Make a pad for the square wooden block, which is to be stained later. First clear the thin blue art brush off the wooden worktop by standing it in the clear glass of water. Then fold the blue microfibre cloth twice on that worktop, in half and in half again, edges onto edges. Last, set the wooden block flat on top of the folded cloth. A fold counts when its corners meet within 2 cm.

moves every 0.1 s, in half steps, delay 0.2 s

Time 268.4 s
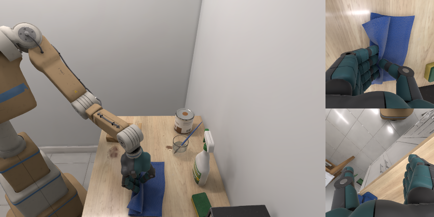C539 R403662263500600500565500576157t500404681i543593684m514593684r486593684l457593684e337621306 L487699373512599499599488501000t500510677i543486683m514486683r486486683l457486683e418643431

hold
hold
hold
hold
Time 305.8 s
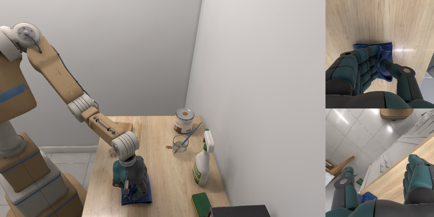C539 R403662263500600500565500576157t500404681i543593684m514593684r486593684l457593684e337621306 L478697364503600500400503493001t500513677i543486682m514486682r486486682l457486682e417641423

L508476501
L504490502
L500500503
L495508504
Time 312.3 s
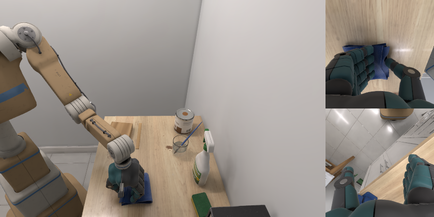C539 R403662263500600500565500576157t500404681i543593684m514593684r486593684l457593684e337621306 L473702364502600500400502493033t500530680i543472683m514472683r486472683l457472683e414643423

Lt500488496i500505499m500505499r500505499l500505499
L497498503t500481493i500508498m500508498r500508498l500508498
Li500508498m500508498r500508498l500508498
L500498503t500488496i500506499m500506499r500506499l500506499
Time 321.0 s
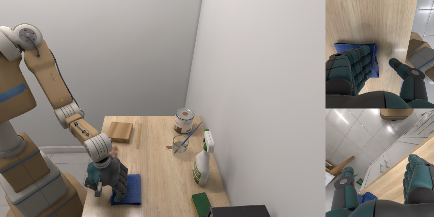C539 R403662263500600500565500576157t500404681i543593684m514593684r486593684l457593684e337621306 L454699363501600500400501493056t500542680i543460684m514460684r486460684l457460684e399653423

L517470504
L522474504
L520478504
L511486504
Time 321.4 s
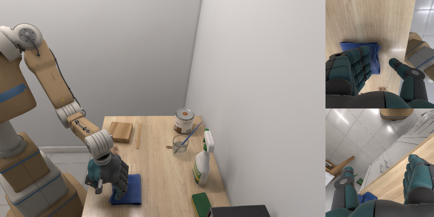C539 R403662263500600500565500576157t500404681i543593684m514593684r486593684l457593684e337621306 L456694363501600500400501493056t500542680i543461684m514461684r486461684l457461684e402651423

hold
hold
hold
L511500528496496498500t500506500i500495500m500495500r500495500l500495500
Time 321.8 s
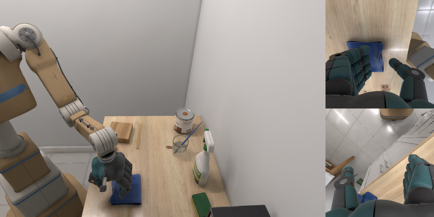C539 R403662263500600500565500576157t500404681i543593684m514593684r486593684l457593684e337621306 L459692363501600500400501493056t500542680i543461684m514461684r486461684l457461684e406649423

L526500557493492495500t500511500i500489500m500489500r500489500l500489500
L534498587492490494500t500516500i500484500m500484500r500484500l500484500
L536494604489488494500t500519500i500482500m500482500r500482500l500482500
L529490615491490492500t500520500i500482500m500482500r500482500l500482500
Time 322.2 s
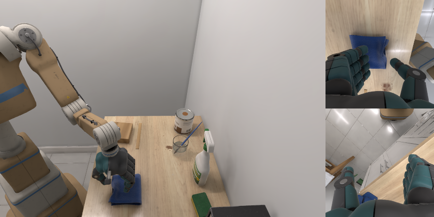C539 R403662262500600500565500576157t500404681i543593684m514593684r486593684l457593684e337621306 L461692368503600498401502490064t500546680i543456684m514456684r486456684l457456684e407651429

L519484619492492491500t500521500i500482500m500482500r500482500l500482500
L502476618493496492500t500521500i500484500m500484500r500484500l500484500
L488472617496502493500t500519500i500483500m500483500r500483500l500483500
L474474616499508496500t500520499i500487500m500487500r500487500l500487500
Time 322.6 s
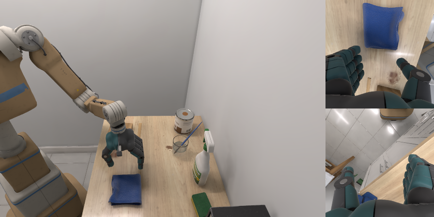C539 R403662263500600500565500576157t500404681i543593684m514593684r486593684l457593684e337621306 L467689395511599491402509482112t500569681i543432684m514432684r486432684l457432684e409655454

L466480615502510499500t500519499i500482499m500482499r500482499l500482499
L469494613503514503500
L477506611504516505500
L481510605504516507500i500498500m500498500r500498500l500498500
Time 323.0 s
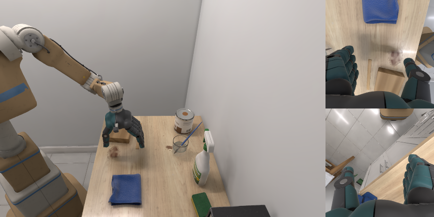C539 R403662263500600500565500576157t500404681i543593684m514593684r486593684l457593684e337621306 L461685419514598489401512488155t500591681i543411684m514411684r486411684l457411684e409649486

L478506599504514510500
L472500586503512513500
L470496572502508511500
L474494552501506510500
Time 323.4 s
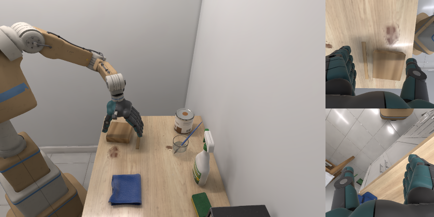C539 R403662263500600500565500576157t500404681i543593684m514593684r486593684l457593684e337621306 L456687441507599491400507500157t500596680i543407683m514407683r486407683l457407683e408630515

L479492537502504509500
L489492521
hold
L497496503500500500500
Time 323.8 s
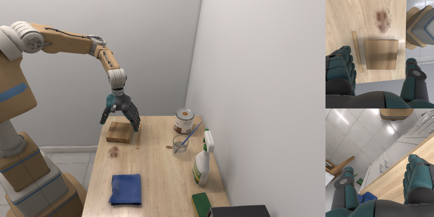C539 R403662263500600500565500576157t500404681i543593684m514593684r486593684l457593684e337621306 L451686451499600492400500504157t500596680i543407683m514407683r486407683l457407683e408613526

hold
hold
L494514502500502500500
L493534501t500498500i500501500m500501500r500501500l500501500
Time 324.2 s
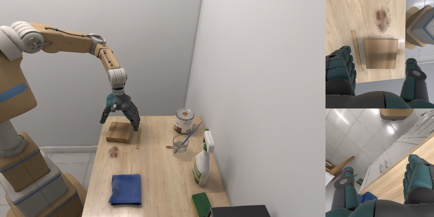C539 R403662263500600500565500576157t500404681i543593684m514593684r486593684l457593684e337621306 L451686451499600491400500504157t500596680i543407683m514407683r486407683l457407683e408611527

L493550501500502500500t500496502i500502501m500502501r500502501l500502501
L494554500t500499500i500502500m500502500r500502500l500502500
L494548500
L497534500
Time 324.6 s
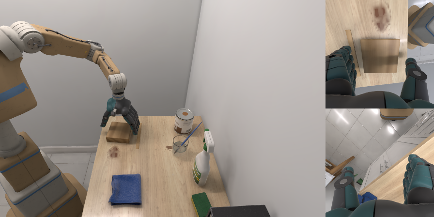C539 R403662263500600500565500576157t500404681i543593684m514593684r486593684l457593684e337621306 L451695452498600491400499506157t500594681i543408684m514408684r486408684l457408684e404620525

L497516500
hold
hold
hold
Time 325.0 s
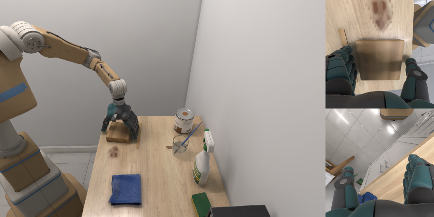C539 R403662263500600500565500576157t500404681i543593684m514593684r486593684l457593684e337621306 L450702451498600491400499506157t500595681i543409683m514409683r486409683l457409683e399630521

Lt500497500i500503500m500503500r500503500l500503500
Lt500492500i500509500m500509500r500509500l500509500
Lt500488500i500512500m500512500r500512500l500512500
Lt500489500i500512500m500512500r500512500l500512500
Lt500490499i500511500m500511500r500511500l500511500
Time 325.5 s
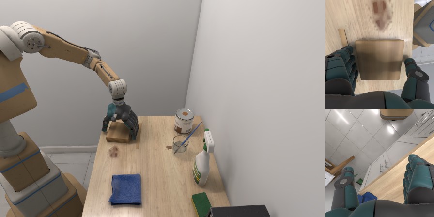C539 R403662263500600500565500576157t500404681i543593684m514593684r486593684l457593684e337621306 L450702452499600491400499506153t500592681i543413684m514413684r486413684l457413684e399630521

Lt500490499i500511500m500511500r500511500l500511500
Lt500490500i500504500m500504500r500504500l500504500
Lt500491500i500504500m500504500r500504500l500499500
Lt500497501i500501500m500501500r500501500l500501500
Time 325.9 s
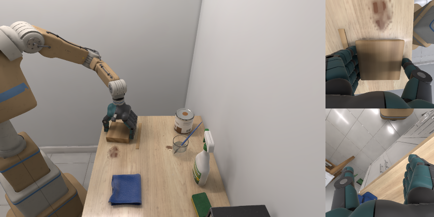C539 R403662263500600500565500576157t500404681i543593684m514593684r486593684l457593684e337621306 L450702452499600491400499506123t500578681i543429684m514429684r486429684l457429684e399630521

Lt500489502i500506501m500506501r500506501l500506501
Lt500480502i500510501m500510501r500510501l500510501
Lt500477502i500511501m500511501r500511501l500511501
Lt500477502i500511501m500511501r500511501l500511501
Li500511501m500511501r500511501l500511501
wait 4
L497494500
hold
hold
L500472494
L507452486500498497500
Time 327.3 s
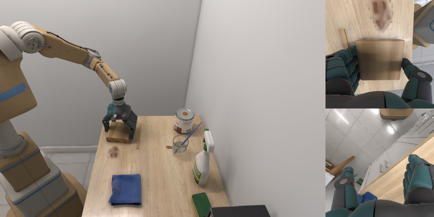C539 R403662263500600500565500576157t500404681i543593684m514593684r486593684l457593684e337621306 L450702451499600491400499506120t500575681i543430684m514430684r486430684l457430684e399630521

L522446462499494496500
L537450436498490494500
L544456416496488493500
L543462409496488493500
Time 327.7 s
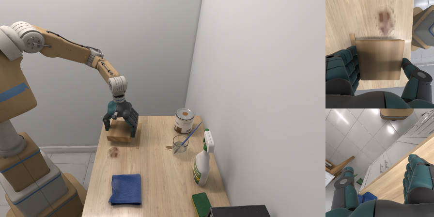C539 R403662263500600500565500576157t500404681i543593684m514593684r486593684l457593684e337621306 L454694446501600491400502503120t500575681i543430684m514430684r486430684l457430684e403628520

L540468409496488495500
L538472408496488495500
L534478406497490497500
L530482401497492500500
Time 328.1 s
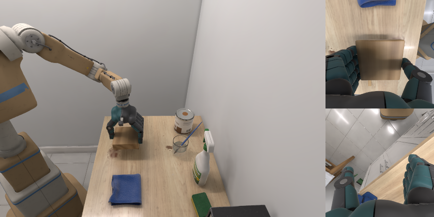C539 R403662263500600500565500576157t500404681i543593684m514593684r486593684l457593684e337621306 L464688429506599489400505494120t500575681i543430684m514430684r486430684l457430684e411639501

L525482395498494501500
L520482392498498501500
L518486396498500501500
L516492406501500502500
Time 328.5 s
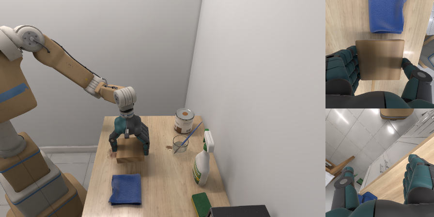C539 R403662263500600500565500576157t500404681i543593684m514593684r486593684l457593684e337621306 L472685405505599488401504487120t500575681i543430684m514430684r486430684l457430684e417647475

L514496413501502502500
L508496415501504502500
L501498419501504502500
L496502426503506500500
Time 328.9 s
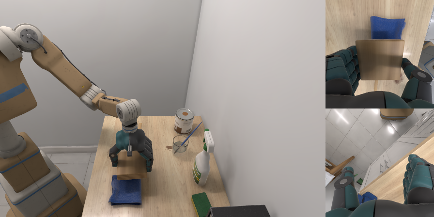C539 R403662263500600500565500576157t500404681i543593684m514593684r486593684l457593684e337622306 L477685384502599489401501488120t500575681i543430684m514430684r486430684l457430684e420646450

L493512447503504500500
L494520468502502499500
L496514490499502498500
hold
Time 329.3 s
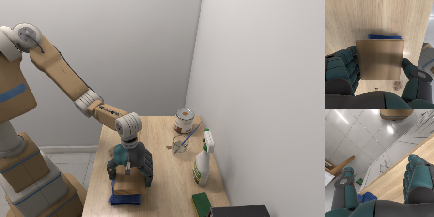C539 R403662263500600500565500576157t500404681i543593684m514593684r486593684l457593684e337622306 L477686371500600492400499491120t500575681i543430684m514430684r486430684l457430684e421642433

hold
L497496503
hold
hold
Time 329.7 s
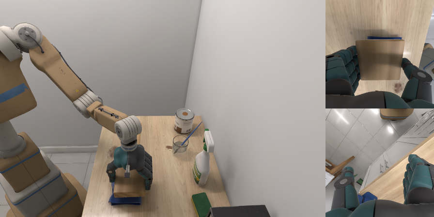C539 R403662263500600500565500576157t500404681i543593684m514593684r486593684l457593684e336622306 L477689370500600492400499492120t500575681i543430684m514430684r486430684l457430684e420643432

hold
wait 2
L496498501
L496502501
L496506501
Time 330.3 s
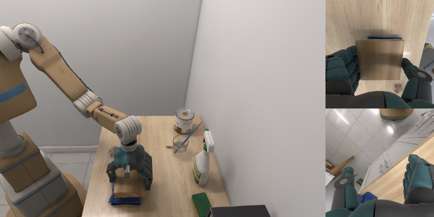C539 R403662263500600500565500576157t500404681i543593684m514593684r486593684l457593684e336622306 L477689369500600491400499492120t500575681i543430684m514430684r486430684l457430684e419643432

L496506501
L496506501
L496506501
L496504501
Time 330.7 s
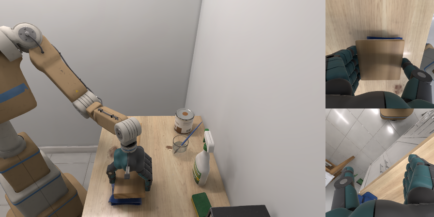C539 R403662263500600500565500576157t500404681i543593684m514593684r486593684l457593684e337622306 L477691369500600491400499492120t500575681i543430684m514430684r486430684l457430684e419644432

L496504501
L497504503
L497506503
L498506501
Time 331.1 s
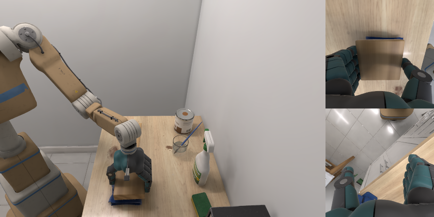C539 R403662263500600500565500576157t500404681i543593684m514593684r486593684l457593684e337622306 L476693369500600491400499492120t500575681i543430684m514430684r486430684l457430684e418644432

L497506500
L496506501
L496506501
L497506503
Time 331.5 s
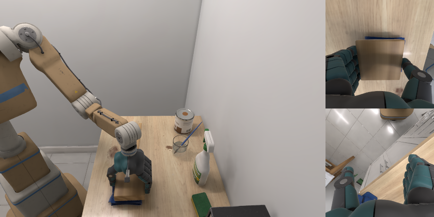C539 R403662263500600500565500576157t500404681i543593684m514593684r486593684l457593684e337622306 L476696369500600491400499492120t500575681i543430684m514430684r486430684l457430684e417645432

L497506503
L497494503
hold
hold
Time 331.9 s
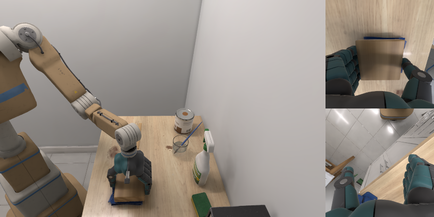C539 R403662263500600500565500576157t500404681i543593684m514593684r486593684l457593684e337622306 L476698369500600491400499492120t500575681i543430684m514430684r486430684l457430684e417645432

hold
hold
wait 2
L495496504
L494496505
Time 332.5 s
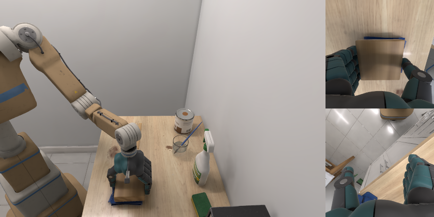C539 R403662263500600500565500576157t500404681i543593684m514593684r486593684l457593684e337622306 L476698370500600491400499492120t500575681i543430684m514430684r486430684l457430684e417645433

L494496508
L494496508
L494496505
hold
